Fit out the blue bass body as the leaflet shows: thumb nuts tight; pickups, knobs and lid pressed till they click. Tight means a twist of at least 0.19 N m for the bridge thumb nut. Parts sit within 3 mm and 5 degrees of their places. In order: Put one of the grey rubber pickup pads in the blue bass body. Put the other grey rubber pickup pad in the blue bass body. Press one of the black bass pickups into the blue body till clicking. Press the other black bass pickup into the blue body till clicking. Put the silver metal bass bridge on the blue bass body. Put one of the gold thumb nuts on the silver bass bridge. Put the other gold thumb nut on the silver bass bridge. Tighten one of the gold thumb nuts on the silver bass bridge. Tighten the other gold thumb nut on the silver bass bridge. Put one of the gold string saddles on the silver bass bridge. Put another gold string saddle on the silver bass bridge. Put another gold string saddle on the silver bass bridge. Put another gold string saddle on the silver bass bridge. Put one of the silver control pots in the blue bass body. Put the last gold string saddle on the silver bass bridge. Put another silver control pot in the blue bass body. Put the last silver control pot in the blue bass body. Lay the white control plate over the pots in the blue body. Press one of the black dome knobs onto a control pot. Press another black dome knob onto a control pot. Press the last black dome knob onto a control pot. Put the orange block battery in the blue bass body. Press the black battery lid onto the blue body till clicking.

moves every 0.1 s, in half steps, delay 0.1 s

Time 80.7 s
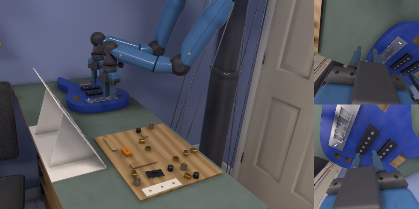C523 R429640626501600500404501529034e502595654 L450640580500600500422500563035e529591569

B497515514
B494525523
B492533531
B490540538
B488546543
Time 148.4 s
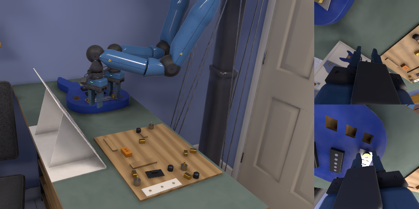C523 R452650610500600500593500464033e513596661 L440640553500600500586500449034e518592566

R500502500500384500500
R500502500500384500500
R500504500500384500500
R500504500500384500500
R500504500500384500500
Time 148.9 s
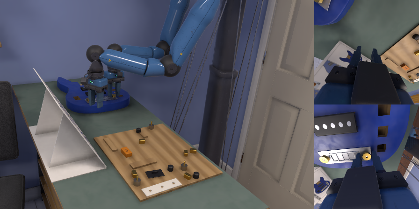C523 R452650610500600500574500567033e513596661 L440640553500600500586500449034e518592566

R500504500500384500500
R500504500500386500500
R500502500500384500500
R500502500500384500500
R500504500500384500500
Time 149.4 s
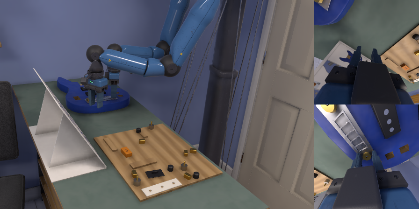C523 R451650610500600500472500596033e513596661 L440640553500600500586500449034e518592566

R503504501500384500500
R503504501500384500500
R500504500500384500500
R500502500501384502500
R500502500501386502500
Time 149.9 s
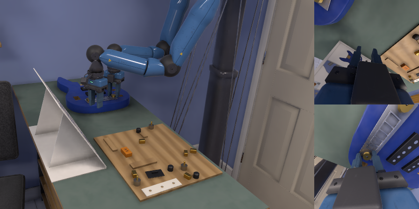C523 R452650610501600500402501518033e513596661 L440640553500600500586500449034e518592566

R500504500500384500500
R500504500500384500500
R500504500500384500500
R500504500500384500500
R500502500500384500500
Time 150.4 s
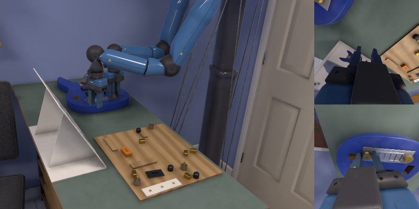C523 R451650610500600500450500414033e513596660 L440640553500600500586500449034e518592566

R501502502501390502500
R501504502500416500500
R500504500500448500476
R500504500500476500500
hold
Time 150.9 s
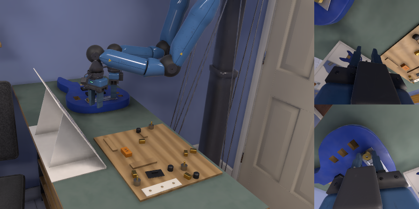C523 R451650610500600500514500401033e513596661 L440640553500600500586500449034e518592566

hold
R500502500500500500500
hold
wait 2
R500502500500550500500
R500502500500598500500
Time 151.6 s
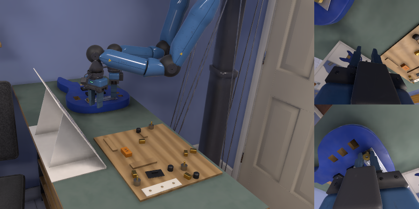C523 R452650610500600500509500400022e513596661 L440640553500600500586500449034e518592566

R500502500500614500500
R500502500500616500500
R500502500500616500500
R500502500500616500500
R500502500500616500500
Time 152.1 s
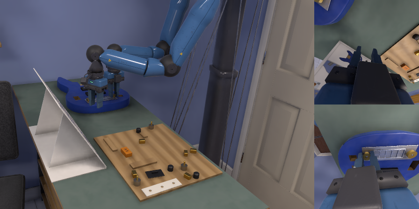C523 R452650610500600500416500446022e513596661 L440640553500600500586500449034e518592566

R500502500500616500500
R500502500500616500500
R500502500500616500500
R500502500500616500500
R500502500500616500500
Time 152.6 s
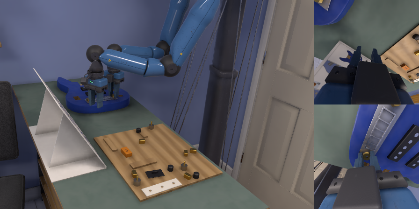C523 R451650610500600500421500561022e513596661 L440640553500600500586500449034e518592566

R500502500500616500500
R500502500500616500500
R500502500500616500500
R502502499500616500500
R502502499500616500500
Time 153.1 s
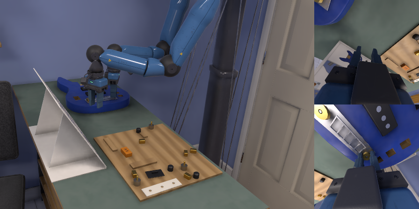C523 R451650610500600500509500600022e513596661 L440640553500600500586500449034e518592566

R500502500500616500500
R500502500500616500500
R500502500500616500500
R500502500500616500500
R500502500500616500500
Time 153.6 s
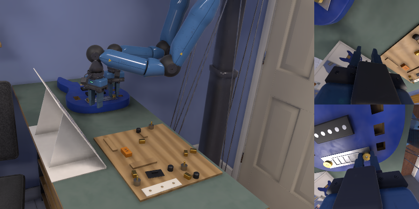C523 R451650610500600500597500525022e513596661 L440640553500600500586500449034e518592566

R500502500500616500500
R500502500500610500500
R500502500500582500500
R500502500500552500515
R500502500500526500511
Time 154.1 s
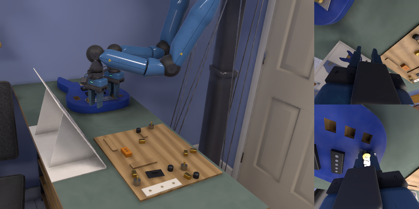C523 R451650610500600500584500446022e513596661 L440640553500600500586500449034e518592566

hold
hold
hold
hold
R503504501500492500500
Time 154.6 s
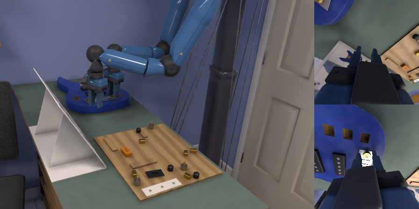C523 R451650610500600500580500440033e513596661 L440640553500600500586500449034e518592566

R502502499500452500500
R500502500500408500500
R500504500500388500500
R500504500500384500500
R500504500500384500500
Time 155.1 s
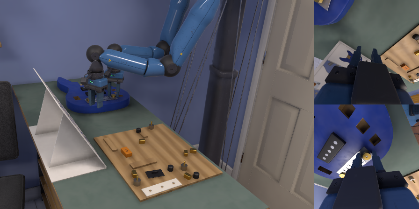C523 R451650610500600500600500506033e513596661 L440640553500600500586500449034e518592566

R500504500500384500500
R501504502500384500500
R501502502500384500500
R500502500500384500500
R500504500500384500500
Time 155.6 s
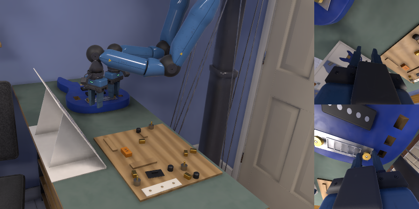C523 R452650610500600500538500592033e513596661 L440640553500600500586500449034e518592566

R500504500500384500500
R502504499500386500500
R502504499500386500500
R500504500500384500500
R500502500500384500500
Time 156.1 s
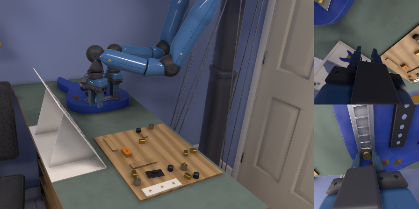C523 R452650610500600500434501575033e513596661 L440640553500600500586500449034e518592566

R501502502501384502500
R501504502501384502500
R500504500500384500500
R500504500500384500500
R500504500500384500500
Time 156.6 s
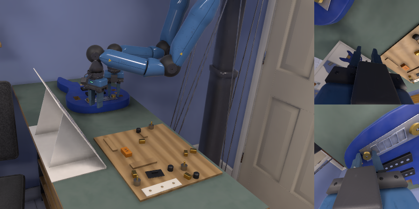C523 R452650610500600500403500474033e513596661 L440640553500600500586500449034e518592566

R500504500500384500500
R500502500500384500500
R500502500500384500500
R500502500501390502500
R500504500501416502500
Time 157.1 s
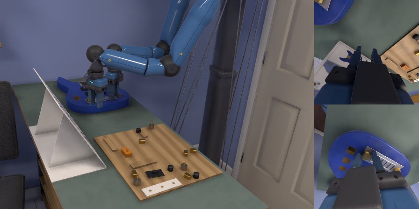C523 R451650610500600500480500402033e513596660 L440640553500600500586500449034e518592566

R502504499500448500476
R500504500500476500500
R501504502500492500500
hold
hold
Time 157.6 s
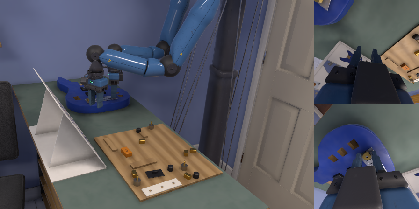C523 R452650610500600501515501401023e513596661 L440640553500600500586500449034e518592566

R500502500
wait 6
R500502500500546500500
R500502500500592500500
R500502500500606500500
R500502500500606500500
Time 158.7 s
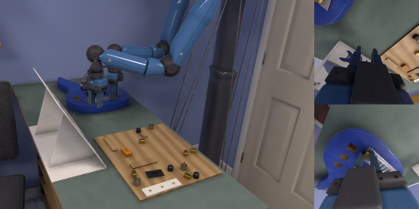C523 R452650610500600501480501402022e513596661 L440640553500600500586500449034e518592566

R500502500500606500500
R500502500500608500500
R500500500500606500500
R500500500500606500500
R500500500500608500500
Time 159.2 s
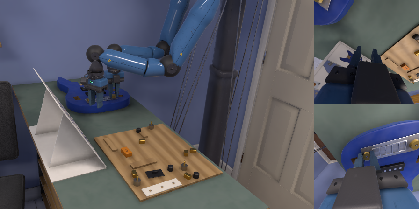C523 R452650610500600500406501466022e513596660 L439640553500600500586500449034e518592566

R501500502500606500500
R501500502500606500500
R501500502500608500500
R501500502500608500500
R500500500500606500500
